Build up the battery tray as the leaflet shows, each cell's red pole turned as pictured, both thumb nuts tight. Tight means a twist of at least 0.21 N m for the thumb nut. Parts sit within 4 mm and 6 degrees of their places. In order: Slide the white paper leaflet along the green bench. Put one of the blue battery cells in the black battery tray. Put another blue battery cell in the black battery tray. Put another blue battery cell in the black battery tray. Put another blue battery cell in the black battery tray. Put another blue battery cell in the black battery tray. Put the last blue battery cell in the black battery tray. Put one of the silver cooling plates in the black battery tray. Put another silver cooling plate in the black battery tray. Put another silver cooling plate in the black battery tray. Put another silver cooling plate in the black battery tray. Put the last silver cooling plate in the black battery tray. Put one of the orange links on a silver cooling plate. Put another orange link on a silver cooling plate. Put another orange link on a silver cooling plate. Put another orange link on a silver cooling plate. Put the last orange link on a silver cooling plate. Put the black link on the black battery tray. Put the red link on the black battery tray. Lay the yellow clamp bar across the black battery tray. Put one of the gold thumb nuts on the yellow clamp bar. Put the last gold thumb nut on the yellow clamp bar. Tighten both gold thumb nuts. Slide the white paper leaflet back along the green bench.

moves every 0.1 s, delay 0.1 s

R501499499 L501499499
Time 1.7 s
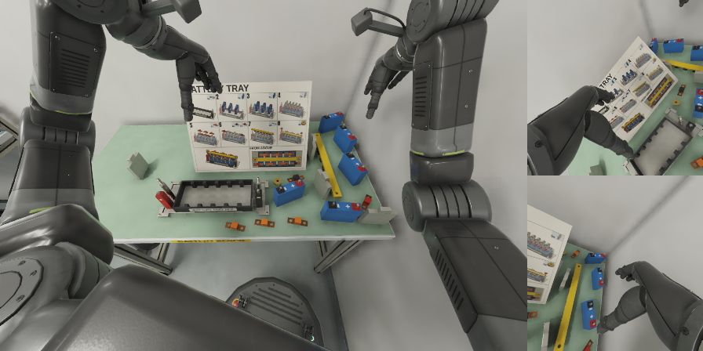C552 R571564358496600501531500595096t515488623i521606624m504606625r487607622l472604602e585571288 L477544340496600498467497406096t515512623i521394624m504394625r487393622l472396602e408553318 E520548

L499497507499499501500e499494499
L497493519498496501500e498488499
L494489533496493502500e500480500
R500499498 L493487544494492503500e504474502
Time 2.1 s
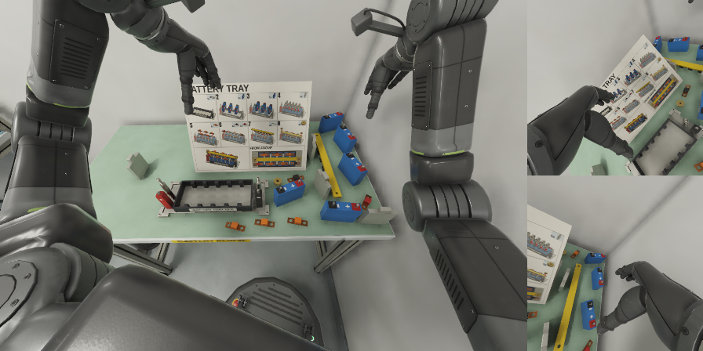C552 R571564358496600501531500595096t515488623i521606624m504606625r487607622l472604602e585571288 L476543346495600495470494405096t515512623i521394624m504394625r487393622l472396602e407550318 E520548

L492486550494491503500e509470504
Re500499501 L491485552494490502500e513469505
L490484552494490502500e519470506
L491483552495490502500e527473510
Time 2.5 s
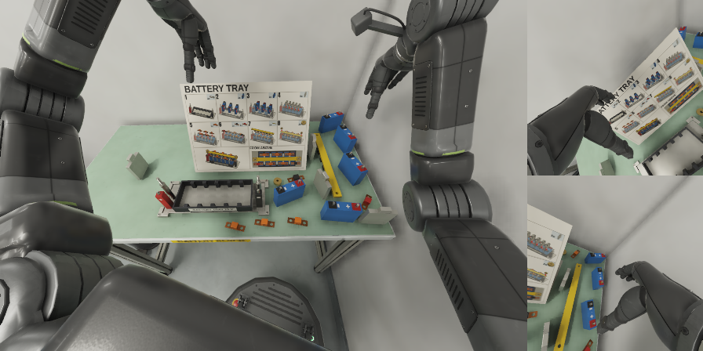C552 R571564358496600501531500595096t515488623i521606624m504606625r487607622l472604602e585571288 L472537368493598484484483403096t515512623i521394624m504394625r487393622l472396602e411538319 E520548

L492485549495490502500
L494487546495491502500
L495489539496493502500
L496491529497495501500
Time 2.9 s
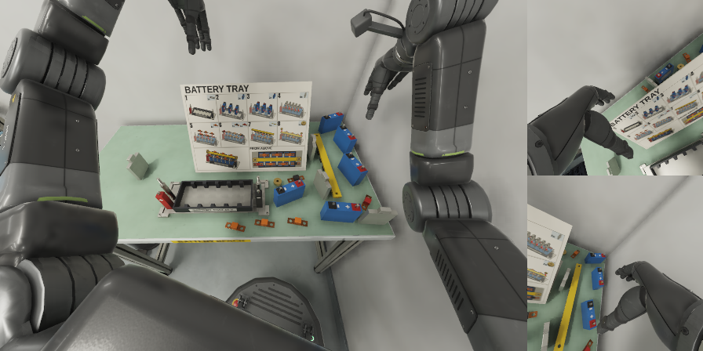C552 R571564358496600501531500595096t515488623i521606624m504606625r487607622l472604602e585572288 L469532389493596474497473404096t515512623i521394624m504394625r487393622l472396602e425528324 E520548

L497494516499497501500
L499497505
L501498500
hold
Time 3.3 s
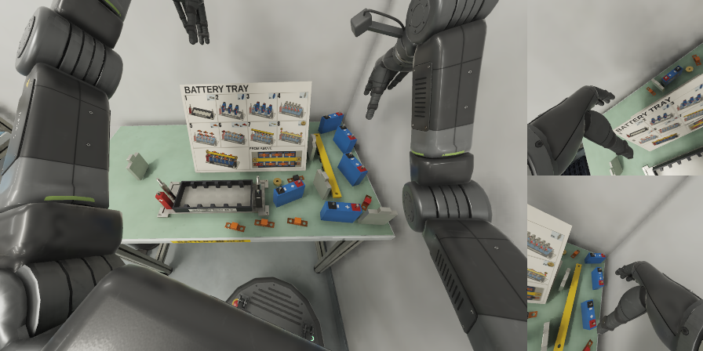C552 R571564358496600501531500595096t515488623i521606624m504606625r487607622l472604602e585572288 L467530396493596471501471404096t515512623i521394624m504394625r487393622l472396602e434523326 E520548

R501499499 L502499499500500500500
B499503501
B497511502
B494522504
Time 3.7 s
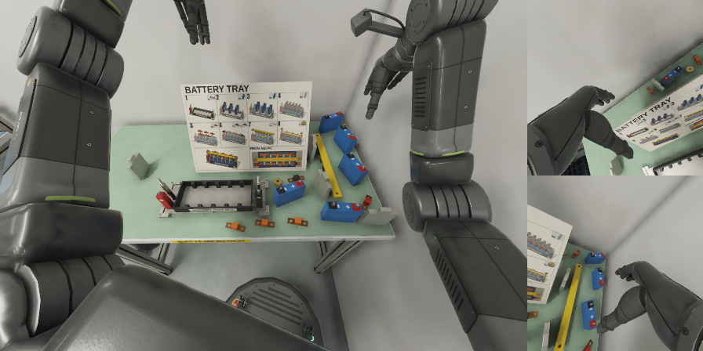C552 R571565358495600501531500595096t515488623i521606624m504606625r487607622l472604602e585571288 L468530396493596471501471404096t515512623i521394624m504394625r487393622l472396602e435523326 E520548

L495499498 B491534507
B488543509
B486549510
B485554511
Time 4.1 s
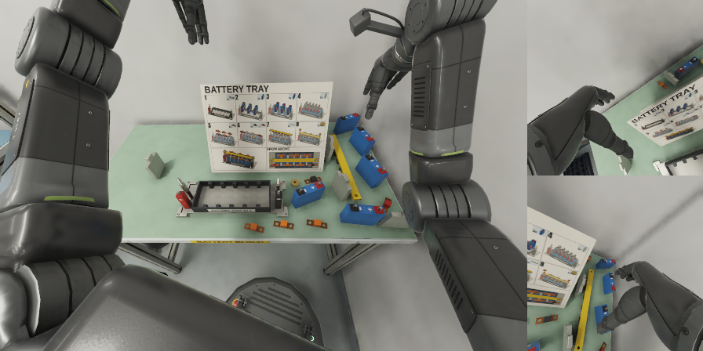C552 R570564358496600501531500595096t515488623i521606624m504606625r487607622l472604602e587571287 L467530396493596471501471404096t515512623i521394624m504394625r487393622l472396602e437523326 E520548

B484556512
B484556512
B485554511
B486550510
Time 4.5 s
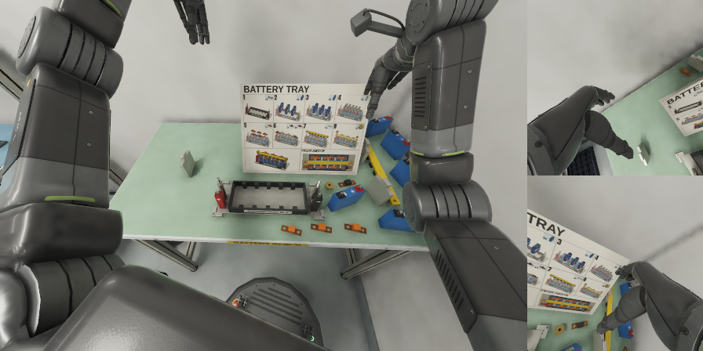C552 R571564358496600501531500595096t515488623i521606624m504606625r487607622l472604602e588571287 L468530396493596471501471404096t515512623i521394624m504394625r487393622l472396602e438523326 E520548

B488543509
B491533507
B494523505
B497512503
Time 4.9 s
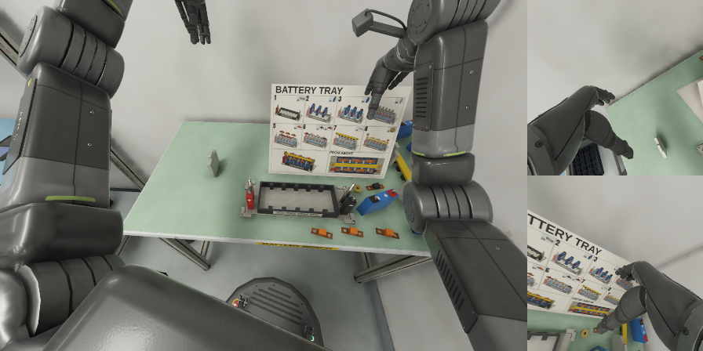C552 R572564358496600501531500595096t515488623i521606624m504606625r487607622l472604602e588572287 L469530396494596471501471404096t515512623i521394624m504394625r487393622l472396602e439523326 E520548

hold
hold
hold
hold
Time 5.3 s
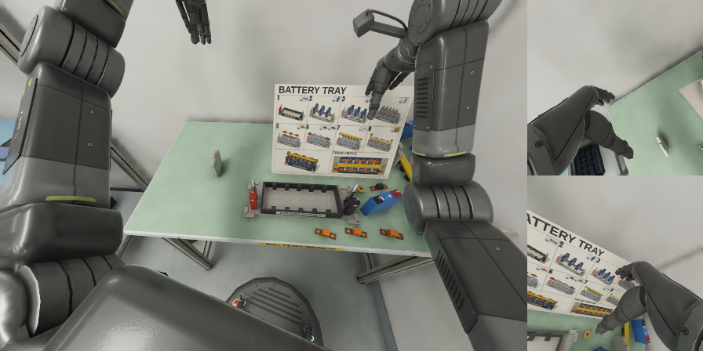C552 R572565358495600501531501595096t515488623i521606624m504606625r487607622l472604602e585572288 L468530396493596471501471404096t515512623i521394624m504394625r487393622l472396602e435523326 E520548

hold
hold
hold
hold
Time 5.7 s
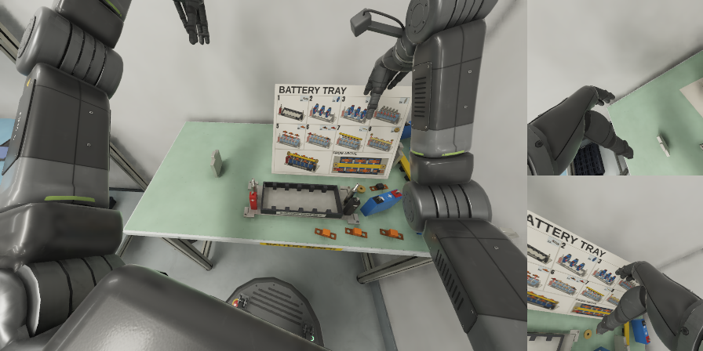C552 R571564358496600501531500595096t515488623i521606624m504606625r487607622l472604602e585571288 L467530396494596471501471404096t515512623i521394624m504394625r487393622l472396602e435523326 E520548

L501498498
Lr500502501
Li501500500m501500500r500525500l501510505
Li502500500m502500500r501555484l504540505
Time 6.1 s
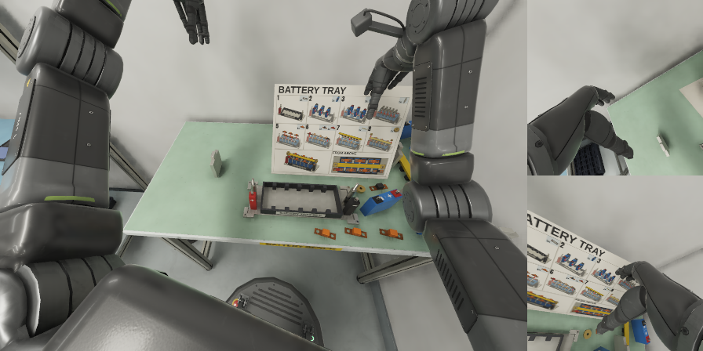C552 R571564358496600501531500595096t515488623i521606624m504606625r487607622l472604602e585571288 L467530396493596471501471404096t515512623i521394624m504394625r487395622l472396602e435523326 E520548

Lr502560458l507562484
Li502500500r502539446l506552457
Lr502514465l503525456
Lr501502487l500503473
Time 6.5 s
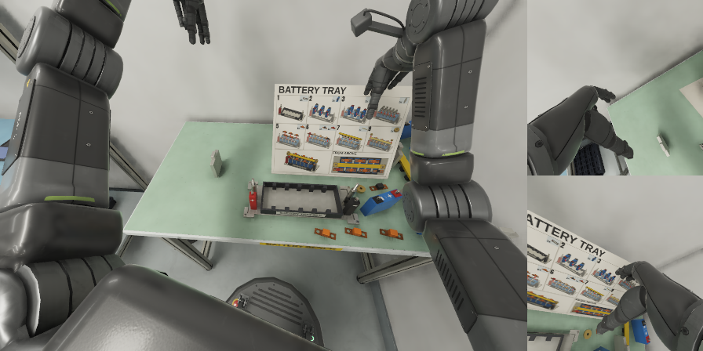C552 R571564358496600501531500595096t515488623i521606624m504606625r487607622l472604602e585571288 L467530396493596471501471404096t515512623i523395624m506394625r489460575l479462577e435523326 E520548

Lr500500498l500500493
Lr500499496l500499496
Rr500498500
Ri501500500m501500500r500475500l501490505 Lr500500498l501500498
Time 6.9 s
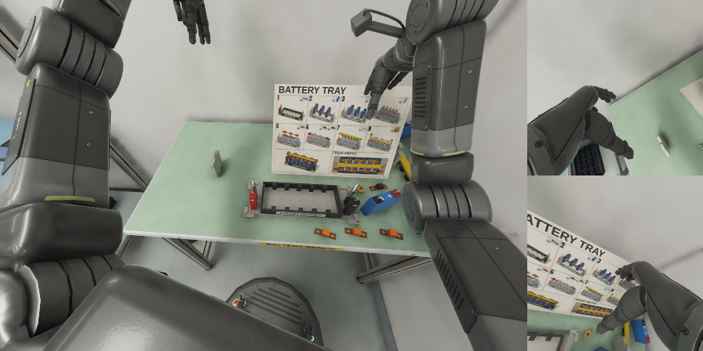C552 R571564358496600501531500595096t515488623i521606624m504606625r487607622l472604602e585571288 L467530396493596471501471404096t515512623i524395624m506394625r490460568l478461561e435523326 E520548

Ri502500500m502500500r501445484l504460505 Lr500500499l501500499
Rr502441459l507438484
Ri502500500r502461446l506448457
Rr502487462l503475456
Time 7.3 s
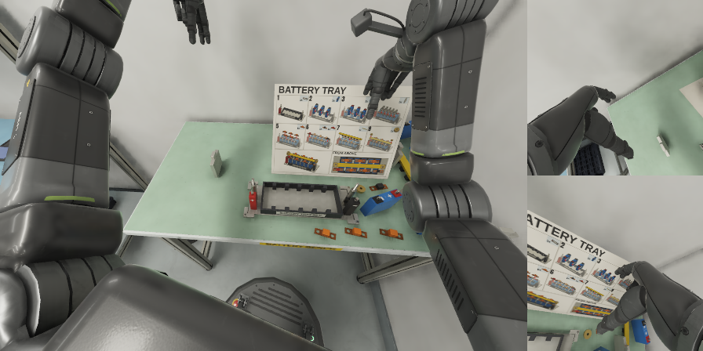C552 R571564358496600501531500595096t515488623i523605624m506606625r489545594l477550599e585571288 L467530396493596471501471404096t515512623i524395624m506394625r490460566l479461560e435523326 E520548

Rl500497475
Rr500500496l500500493
R502498496t500503501i500494501m500497500r500500498l500501495 L503501498500500499500t500497501i500506501m500503500
R508496489499499500500t500509501i500488501m500491500e523492494 L510510496499499495500t500491501i500512501m500509500
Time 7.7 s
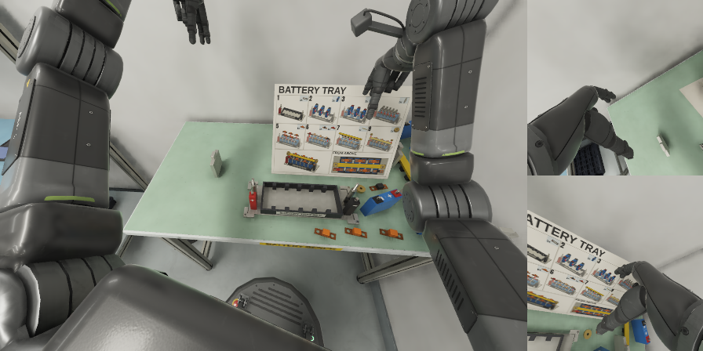C552 R571564358496600501531500595096t515488623i524605624m506606625r490540567l478538563e585571288 L467530396494596471501471404096t515512623i524395624m506394625r490460566l479461559e435523326 E520548

R516496479497498501500t500511501i500486501m500488500e545486485 L518520494497498490500t500488501i500514501m500512500
R528504468496498502500t500512500i500488500m500488500e556490475 L526530491495497486500t500488500i500512500m500512500
R534514462495498503500t500511500i500489500m500488500l501500500e554500468 L532536489495497484500t500489500i500511500m500512500
R536521459494497502500t500512500i500490500m500488500e550507463 L533539489494496482500t500487500i500511500m500512500
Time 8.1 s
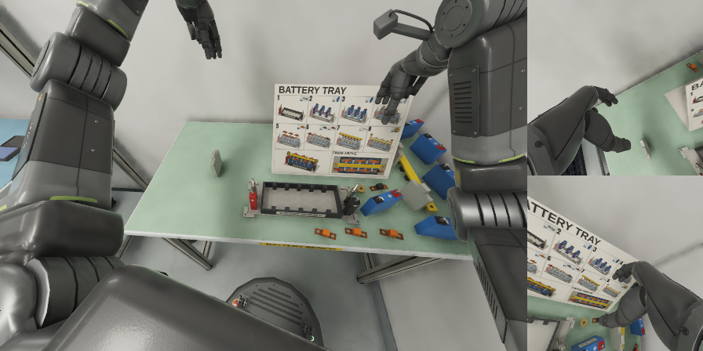C552 R579565348495600497529504596075t515501624i524589626m506593625r490540566l478539559e600568282 L476540394509594467499467406074t515499624i524411626m506407625r490460566l479461559e432530327 E520548

R536523458494497502500t500507500i500496500m500490500e547505458 L533539489494495482500t500486500i500511500m500512500
R536523460494497502500t500505500i500497500m500495500e546501453 L532537490494495482500t500488500i500511500m500512500
R538524461494497502500t499500500i500499500m501500500e545495448 L533536490493495482500t500490500i500505500m500511500
R538524463494497502500t500510499i499494499m500496499r500500499l500500499e541491445 L533537491493495482500t500498500i500504500m500505500
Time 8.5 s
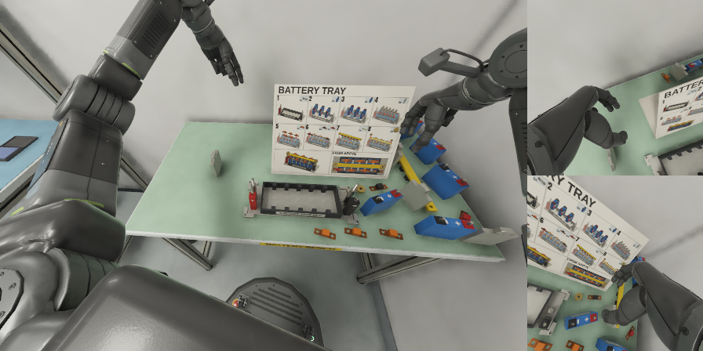C552 R593575331493599489525513596057t515510624i524582626m506582625r490540566l479539560e620570265 L489556390534585460496459409045t515484624i524425626m506423625r490460566l479461559e426545328 E520548

R539523463494498502500t500502500i500499500m500498500r500501500l500499500e535489444 L533537491494494482500t500498500m500503500
R538524463494498502500t501508500i500496500m500495500r500500499l500500499e526495448 L531537491494494484500t500498500i500503500m500502500
R536525464494497502500t500498500i500502500m500501500r500500501l500500501e518502452 L528533491494494486500t501487497i499508498m500507498r500500498l500500498
R536526465494497502500m500501500 L523526493495495488500t500498500i500501500m500501500r500500499l499500500
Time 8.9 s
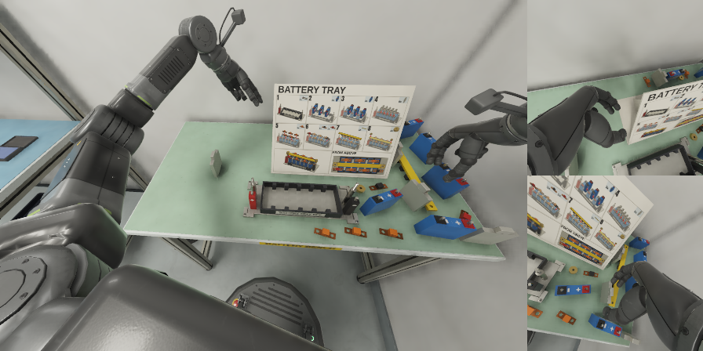C552 R609585315491598480521521595047t515516624i524578625m506579625r490540566l479539559e634567242 L502571387556570457492452413037t515480624i524428626m506428625r490460566l479461559e423558326 E520548

R536526467494497502500 L516518494497497492500i500498500l500500501
R533526471495498501500 L508511496499498496500r500500501l500500501
R528525476496498501500 L502505498
R517523484
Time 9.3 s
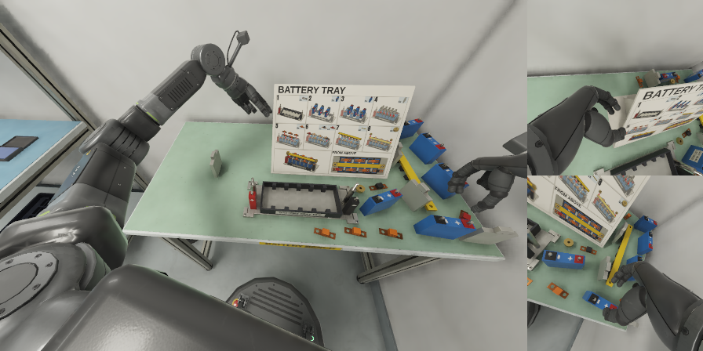C552 R623597302490595472516529594052t515513624i523580625m506580625r490540566l479539560e639568224 L507578386565563457491450414035t515478624i524428625m506428625r490460566l479461560e422566325 E520548

R508520491 L499499500
R501512496
R499504498
hold
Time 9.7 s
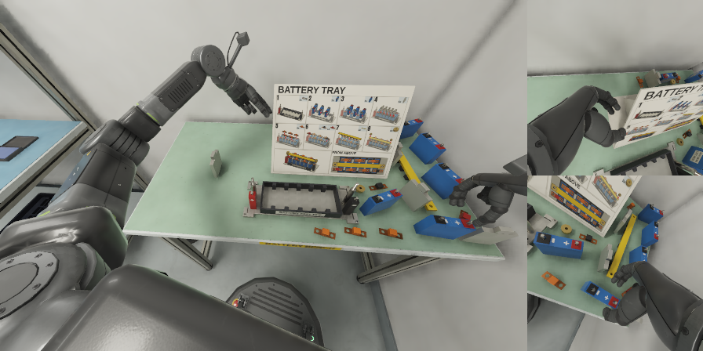C552 R626604298489595471515531594052t515513624i523580625m506580625r490540566l479539560e639568217 L507578386565563457491450414036t515479624i524428625m506428625r490460566l478461560e422566325 E520548

hold
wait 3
R498498499 L498498498
hold
R499498499
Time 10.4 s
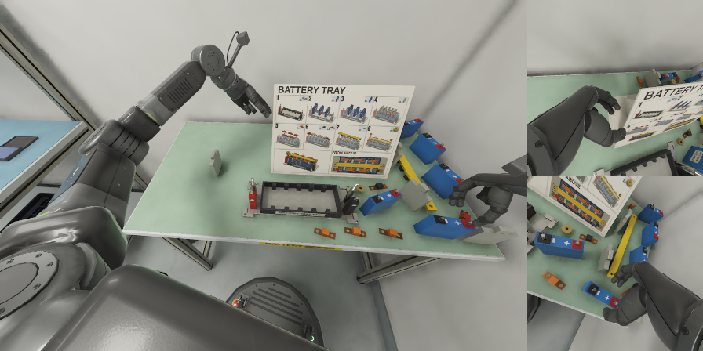C552 R626604298489595471515531594052t515513624i523580625m506580625r490540566l479539560e639568217 L507578386565563457491450414036t515479624i524428625m506428625r490460566l478461560e422566325 E520548

hold
hold
L505505496
L510511492
L512514489
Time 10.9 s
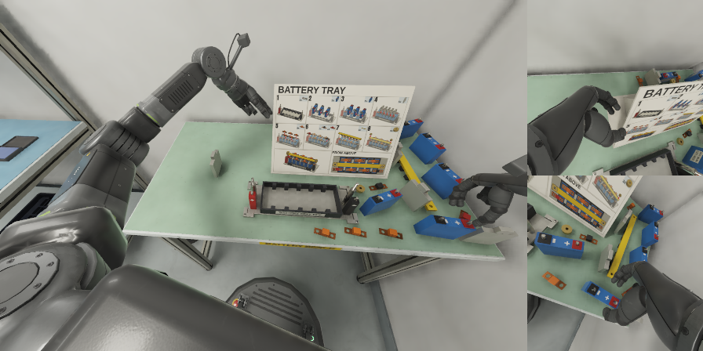C552 R626604298489595471516531594052t515513624i523580625m506580625r490540566l479539560e639568217 L509579385565563457491450414036t515479624i524428625m506428625r490460566l478461560e422566325 E520548

L513513489
L512512490
L511510492
L507507495
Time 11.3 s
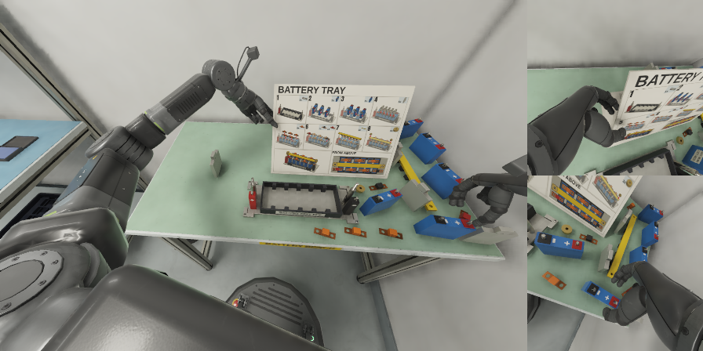C552 R626604298489595471516531594052t515513624i523580625m506580625r490540566l479539560e639568217 L514585381565563457491450414036t515479624i524428625m506428625r490460566l478461560e423570324 E520548

hold
L501499499
L500499499t500496500i500503500m500503500
Lt500494500i500505500m500505500
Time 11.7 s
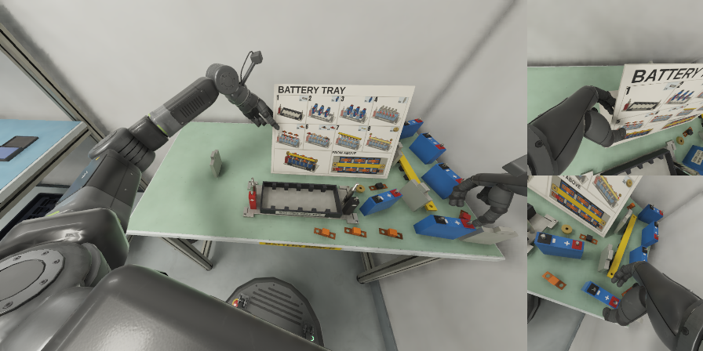C552 R626604298489595471516531594052t515513624i523580625m506580625r490540566l479539560e639568217 L516586380565563457491450414036t515479624i524428625m506428625r490460566l478461560e424571324 E520548

Lt500494500
Lt500495500i500505500m500505500
Lt500496500i500505500m501505500
Lt500496500i500505500m501505500
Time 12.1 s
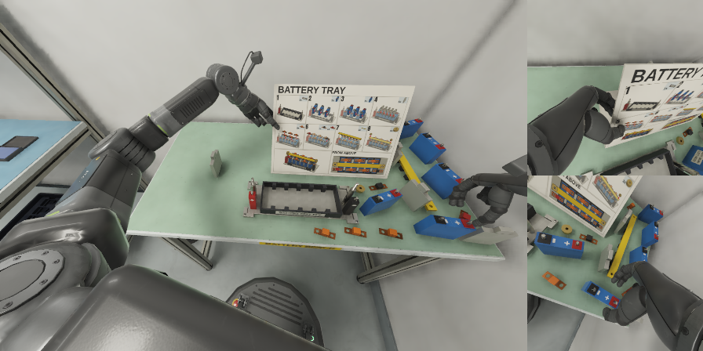C552 R626604298489595471516531594052t515513624i523580625m506580625r490540566l479539560e639568217 L516586380565563457491450414023t515472624i524434625m506434625r490460566l478461560e424571324 E520548

Lt500496500i500505500m500505500
Lt500496500i500505500m500505500
Lt500496500i500505500m500505500
Lt500496500i500505500m500505500
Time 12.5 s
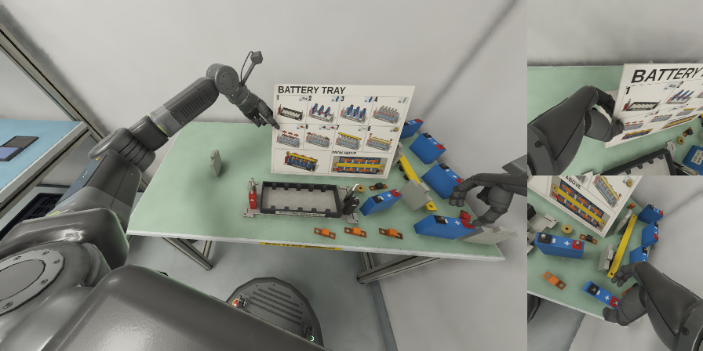C552 R626604298489595471516531594052t515513624i523580625m506580625r490540566l479539560e639568217 L516586380565563457491450414012t515467624i524440625m506441625r490460566l478461560e424571324 E520548

Lt500495500i500505500m500505500
Lt499500500i500505500m500505500
Li500506500m500505500
Lt500495498i500501499m500501499
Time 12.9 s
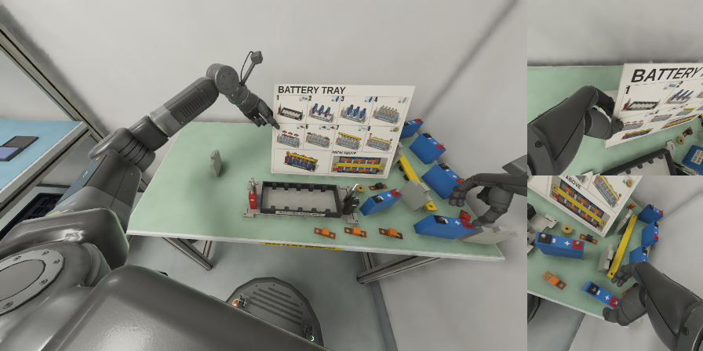C552 R626604298489595471516530594052t515513624i523580625m506580625r490540566l479539560e639568217 L516586380565563457491450414004t515465625i524446626m507447626r490460566l478461560e424571325 E520548

Lt501487497i499504498m499504498r500499498l501500498
Lt502480494i498506497m499506496r500500497
Lt502479492i498509496m499509495l501500497
Lt502481493r500500497
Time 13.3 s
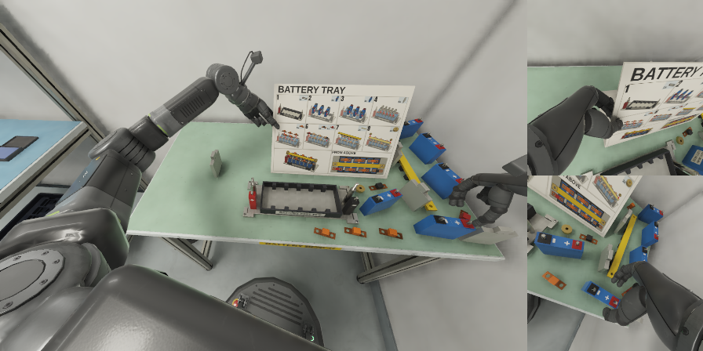C552 R626604298489595471516530594052t515513624i523580625m506580625r490540566l479539560e639568217 L516586380565563457491450414000t515461624i524448625m506448625r490460564l479461558e424571325 E520548

Li498510496r500500497l501500497
Li497509496m499509495r500500497
L496499500r500500497l500500498
L492499500r500500497l500500498
L485498500
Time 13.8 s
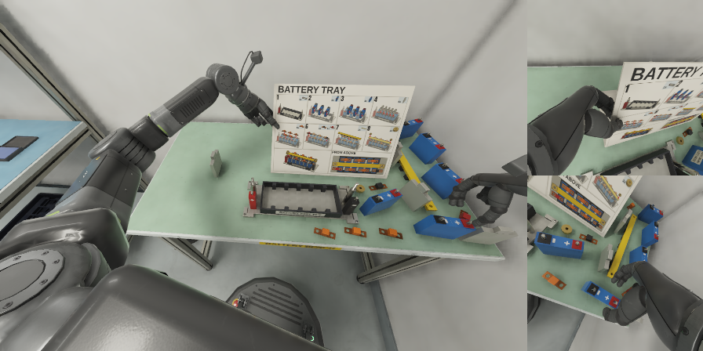C552 R626604298489595471516531594052t515513624i523580625m506580625r490540566l479539560e639568217 L515586380565563457491450414000t515461624i523448625m505448625r490460560l479461554e424571325 E520548

L479498500r500499498l500499498
L475498501
L473499501
L473499501r499499499l500499499e483496492
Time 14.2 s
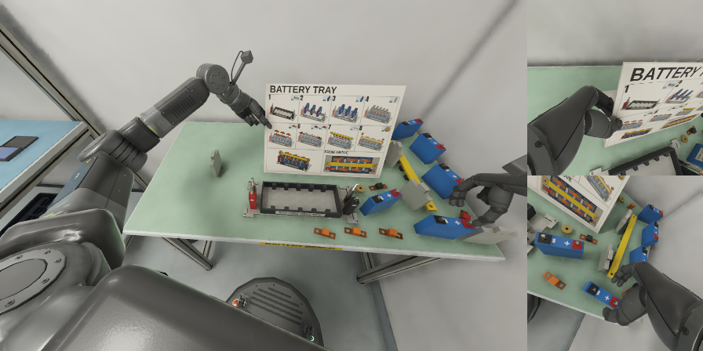C552 R626604298489595471516531594052t515513624i523580625m506580625r490540566l479539560e639568217 L508586381565563457492450414000t515461624i523448625m505448625r491459558l479460552e419570322 E520548

L473500501e484495492
L473500501
L473500502t501481492r500498499l500499499
L473500502
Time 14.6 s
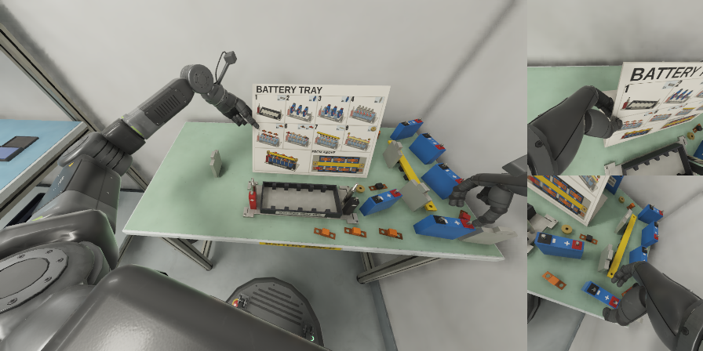C552 R626604298489595471516530594052t515513624i523580625m506580625r490540566l479539560e639568217 L497586382565563457491450414000t515461624i523448625m505448625r490459557l478459551e412569319 E520548

L472499502
L472499501
L472499501
L472499501
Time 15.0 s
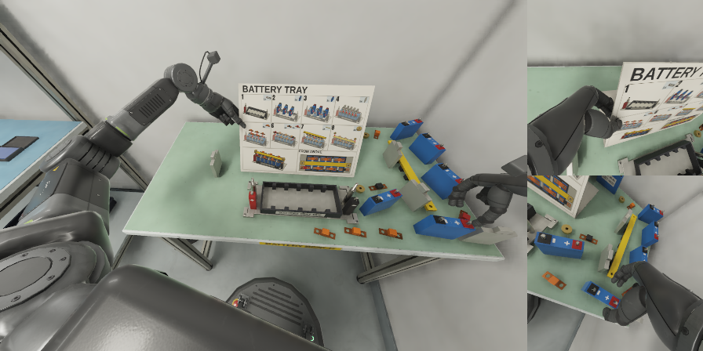C552 R626604298489595471516531594052t515513624i523580625m506580625r490540566l479539560e639568217 L486586383565563457491450414000t515461624i523448625m505448625r490457556l478458551e406568315 E520548

L473498502
L476499501
L481500500
L487501500
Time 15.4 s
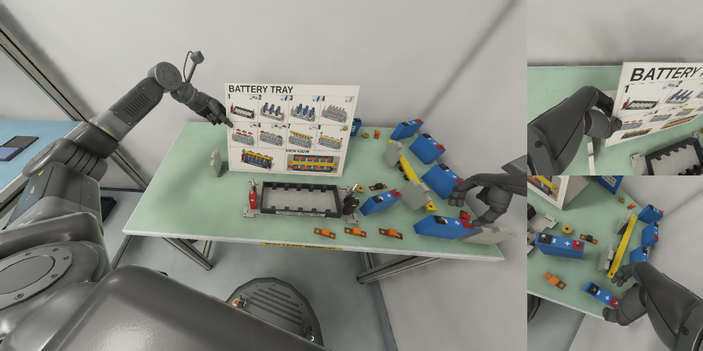C552 R626604298489595471516531594052t515513624i523580625m506580625r490540566l479539560e639568217 L475586384565562457491450414000t514461624i523448625m505448625r490457556l478458551e402567312 E520548

L493501500
hold
hold
hold
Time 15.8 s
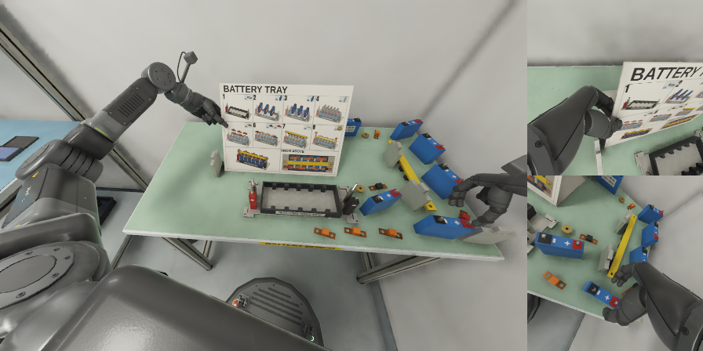C552 R626604298489595471516530594052t515513624i523580625m506580625r490540566l479539560e639568217 L472587384565562457491450414000t515461624i523448625m505448625r490457556l478458551e401567311 E520548

R498507498 L498500500t500490497i499504498m500505498
R497516497 Lt500499500i500500501m500501500
R498521497499500499500 L498499500t500501500i500499500m500499500
R499522499 Lt500501500i500498500m500498500
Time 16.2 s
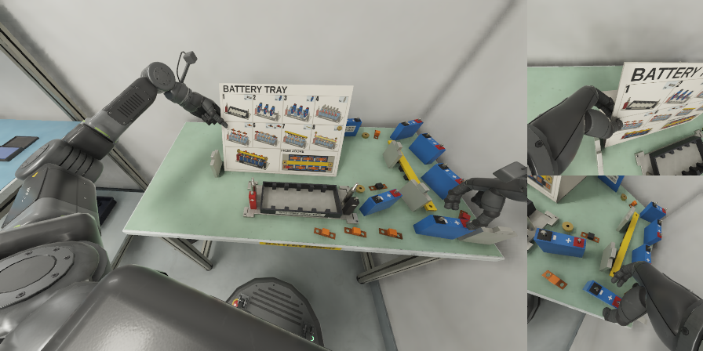C552 R625608298490595471516531594052t515513624i523580625m506580625r490540566l479539560e639569216 L471587384565562457491450414000t515463625i523447625m505448625r490457556l478458551e401567311 E520548

R500520499 L498498501t500501499i500498499m500498499
R500516498 L497495502t500502500i500497500m500497500
R500510498 L493491504t500508499i500491500m500490500r500501504l500501503
R499504499t500503500i500497500m500497500 L488487506t500514500i500485501m500485501
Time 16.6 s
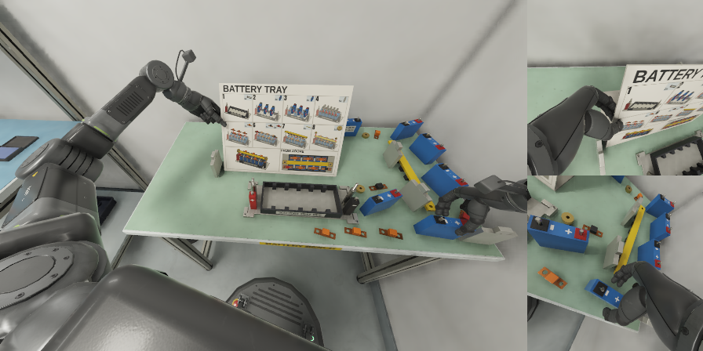C552 R625616297490595470516531594052t515513624i523580625m506580625r490540567l479539560e639571214 L470585385565563457491450414005t515465624i523445625m505445625r490457556l478458551e401567311 E520548

Rt500505500i500495500m500495500 L482484508t500513500i501485501m501485501r500502507l501502506
L481480509i501490500l500501503
R500499499t500504500i500496500m500495500 L487475506t500503500r500500503l501502503
Rt500504500i500496500m500495500 L495468501500501500500r500500502l501501503
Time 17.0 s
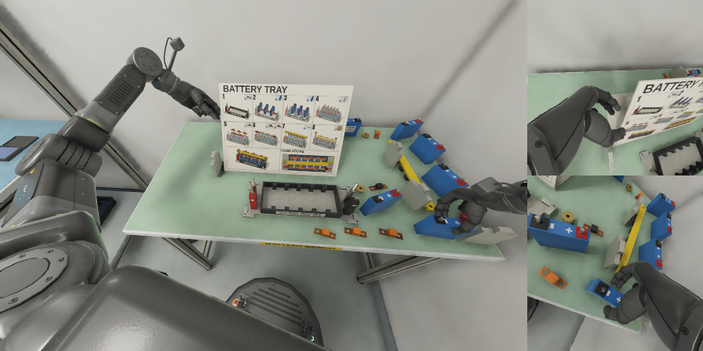C552 R625617297490595470516531594043t515517624i523576625m506575625r490540566l479539560e639571214 L463579389565562457491450414035t515478624i524429625m506429626r490459563l478460556e402564312 E520548

Ri500496500m500495500 L500461497501502502500i500499500r500500502e504483507
Rt500503500i500496500m500495500 L502457493503504504500
Rt500503500i500496500m500495500 L502466489506507507500r500501501l500500501
Rt500504500i500496500m500495500 L502480486509509509500r500501501
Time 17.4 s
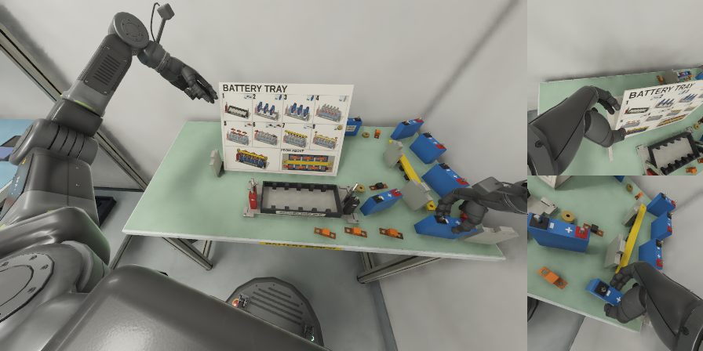C552 R625617297490595470516531594034t515521624i523571625m506569625r490540566l479539560e639571214 L463563387561566456490452413036t515479624i524428625m506428626r490459565l479461559e404558315 E520548

Ri500496500m500495500 L501492485510510511500
Rt500504500i500496500m500495500 L501496484511510512500
Rt500499500i500496500m501500500 L502498483511510512500
Ri500496500m500501500 L502499482511509511500
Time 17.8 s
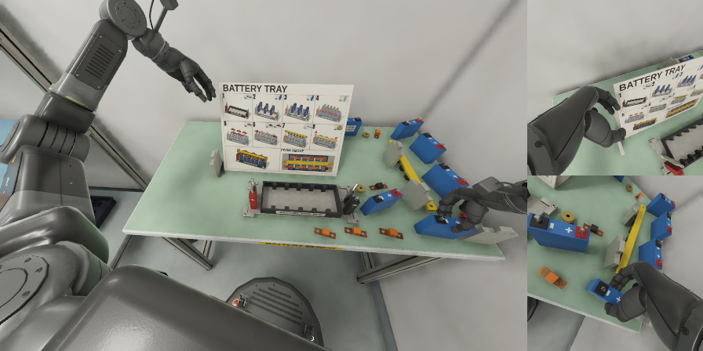C552 R625617297490595470516531594027t515523624i523566625m506565626r490540566l479539560e639571214 L464560380543581460484463408036t515479624i524428625m506428626r490460566l479461559e402555314 E520548

Rt500501500i500501500m500499499 L502500482512509511500
Rt501516497i499494498m499492497r500500498l500500498 L501502482512509511500
Rt503530491i498487496m499485494r500500497 L501503481512508512500
Rt504539484i498481493m499481491l501500497 L501504481512508512500
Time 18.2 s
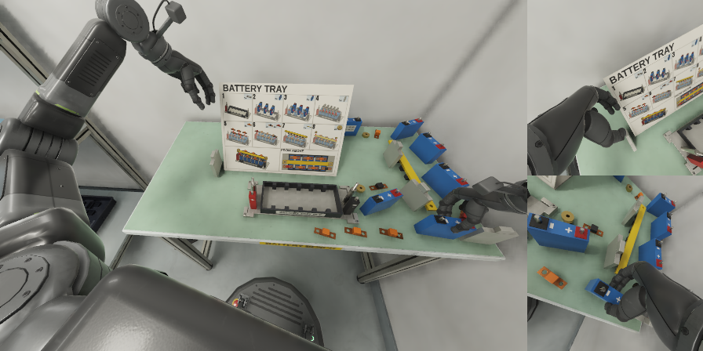C552 R625617297490595470516531594025t515525624i523565625m506564625r490540566l478539559e639571214 L465561372523593471477476406036t515479624i524428625m506428626r490460566l479461559e398554311 E520548

Rr500500497l501501497 L501505482512507511500
Ri498481493m499480491r500500497 L501506482513506511500
Rr500500497l501500498 L501508482512506510500
Rr500500497l500500498 L501510484511505509500
